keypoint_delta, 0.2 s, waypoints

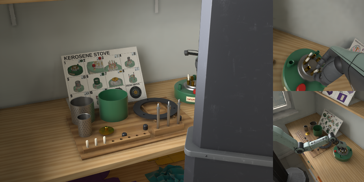R 327 597 1498, 0 100 1, 16 -1 99, 6, tips 20 37 148, 21 73 151, 8 52 80, -14 49 72. Base. Camera 721, -1 41 91, 100 2 0

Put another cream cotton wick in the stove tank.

R498486499501500504499500495t500501501i500501500m500499507r500499506 B500500500
